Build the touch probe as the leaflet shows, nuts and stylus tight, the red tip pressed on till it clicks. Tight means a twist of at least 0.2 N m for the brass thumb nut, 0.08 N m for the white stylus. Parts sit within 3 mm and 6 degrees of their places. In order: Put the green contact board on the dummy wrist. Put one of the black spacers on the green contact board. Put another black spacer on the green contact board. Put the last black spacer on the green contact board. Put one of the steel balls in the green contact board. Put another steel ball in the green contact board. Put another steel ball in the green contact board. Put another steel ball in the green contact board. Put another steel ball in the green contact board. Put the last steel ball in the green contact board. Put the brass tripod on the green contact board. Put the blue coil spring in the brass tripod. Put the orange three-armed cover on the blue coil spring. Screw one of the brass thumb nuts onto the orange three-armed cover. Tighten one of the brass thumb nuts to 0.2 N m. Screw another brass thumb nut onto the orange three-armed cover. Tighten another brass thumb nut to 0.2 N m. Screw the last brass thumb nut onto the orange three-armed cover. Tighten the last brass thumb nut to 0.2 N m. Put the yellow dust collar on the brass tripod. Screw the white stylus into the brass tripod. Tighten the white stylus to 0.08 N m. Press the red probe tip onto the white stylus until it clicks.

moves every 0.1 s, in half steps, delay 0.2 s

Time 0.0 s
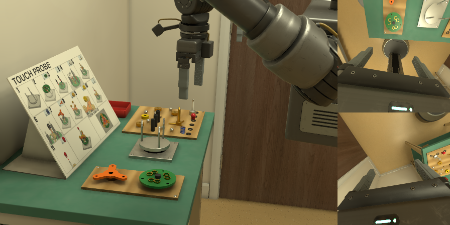C520 R575588701500600500466500406110e622504661 L515585515500600500534500594110e496501457

hold
R500496500 L500496500
R500488500e500488500 L500488500e500488500
R500474500e500474500 L500476500e500476500
R500462498e500462500 L500462500e498462500
R500452498e500454500 L502452498e502454498
R500440498e500446496 L500440498e504446496
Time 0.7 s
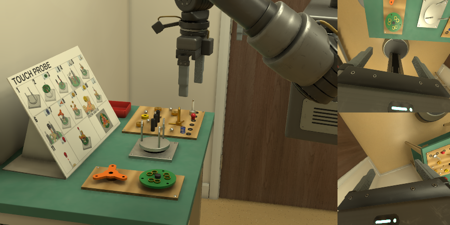C520 R574584701500600500466500406110e621500660 L515581515500600500534500594110e496497457

R500440500e500446496 L500442498e504446498
R502446500e500450498 L500448500e502450500
R502456500e500454500 L500456500e500454502
R500456500e500456500 L500456500e500456500
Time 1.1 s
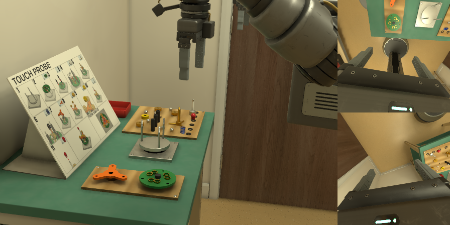C520 R574574701500600500466500406110e621490660 L515571515500600500534500594110e497486457

R500458500e500456500 L500458500e498456500
R500454500e500454500 L500454500e500454500
R500452500e500454500 L500452498e500454500
R500454500e500456500 L502454498e500456500
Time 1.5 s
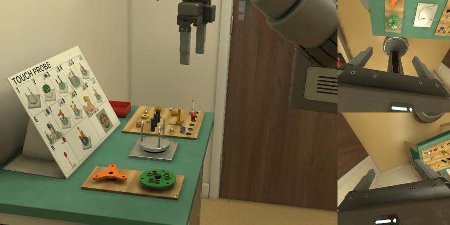C520 R575566701500600500466500406110e621482660 L515562515500600500534500594110e497478457

R500456500e500456500 L500456500e500456500
R500456500e500456500 L500458500e500456500
R500456500e500456500 L500456500e500454500
R500458498e500456502 L500458500e498456500
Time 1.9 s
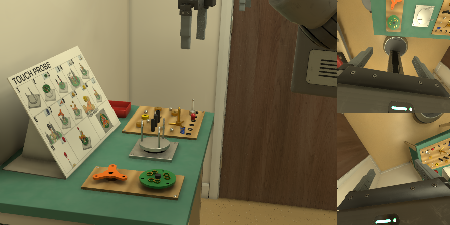C520 R575557701500600500466500406110e621473660 L515554515500600500534500594110e497469457

R500456498e500456502 L500456500e498456500
R500454498e500454500 L500454500e498454500
R500454500e500454500 L500456498e500454500
R500462500e502458504 L500462498e496458502
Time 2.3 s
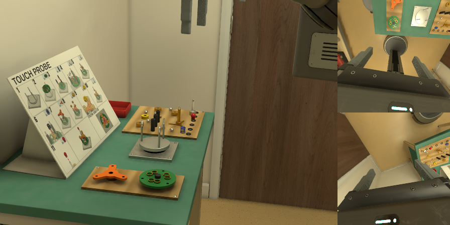C520 R574548701500600500466500406110e621465660 L515545515500600500534500594110e497461457

R500474500e502470504 L500476500e494470505
L500488500
hold
L500498500
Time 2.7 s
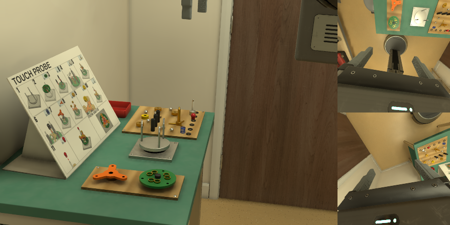C520 R575542701500600500466500406110e622458661 L515539515500600500534500594110e496455457

hold
hold
hold
B500500503
B500500513
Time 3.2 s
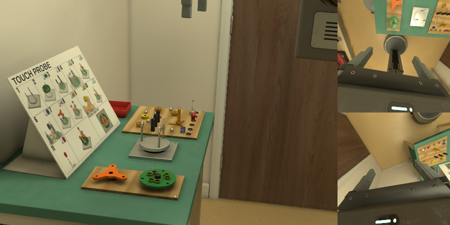C520 R575542701500600500466500406110e622459661 L515539515500600500534500594110e496455457

B500500528
R496498496 B500500544
L497500494 B500500556
R493496495 L497500492 B500500566
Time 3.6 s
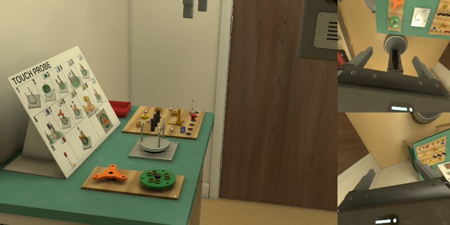C520 R565542699500600500470500404110e611459661 L516539511500600500529500596110e500455449

R496498496 B500500573
B500500576
B500500576
B500500574
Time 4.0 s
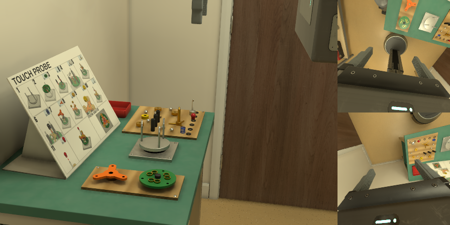C520 R530542686500600500489500401110e581458658 L518539491500600500510500599110e516455428

B500500567
B500500559
B500500546
R504500502 B500500532
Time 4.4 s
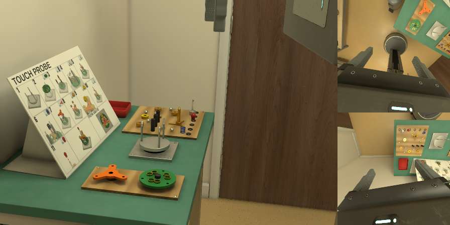C520 R496542665500600500510500400110e553458649 L525539472500600500490500599110e534455411

R504500504 B500500517
R505500506 L501498506
R505500508
R502500504
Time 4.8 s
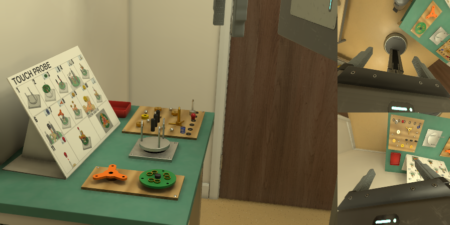C520 R484542655500600500518500402110e545458645 L528539465500600500482500598110e541455406

R500500500
hold
hold
hold
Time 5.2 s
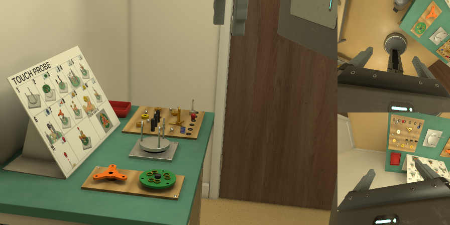C520 R485542656500600500518500402110e546458645 L528539466500600500482500598110e541455406

hold
hold
hold
R504502504
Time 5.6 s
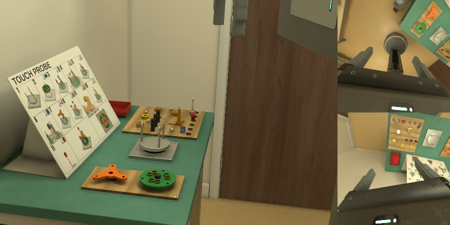C520 R485542656500600500518500402110e546458645 L528539466500600500482500598110e541455406

R511506509500496500500
R520512516498494500500
R528518524498492500500
R537526531496490500500
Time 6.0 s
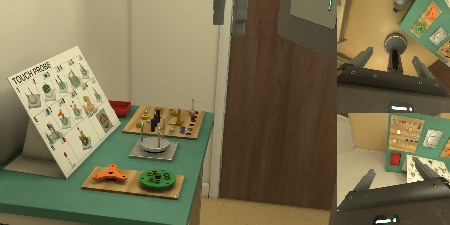C520 R486543657500600500519500402110e547459647 L528539466500600500482500598110e541455406

R543534534496486500500
R549544532494482501500
R555554527494478501500
R556566521492476501500
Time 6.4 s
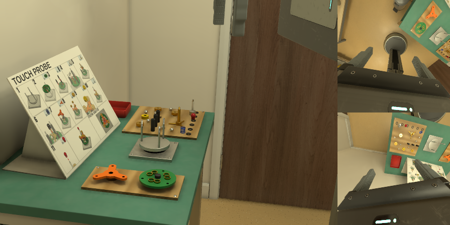C520 R494549664500600497528497404110e554464652 L528539466500600500482500598110e541455406

R557578513490472501500e544562542
R554588501488466501500e540572543
R549596486486460501500e534580539
R543604468486454501500e525584534
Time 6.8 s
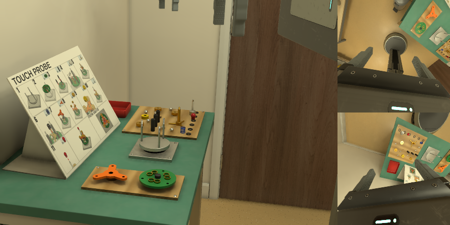C520 R504561666500600491543492410110e563475660 L528539466500600500482500598110e541455406

R536610451484448501500e517590529
R526608433482442504500e506596524
R517608416480436506500e496600518
R505602401481430510500e481598510
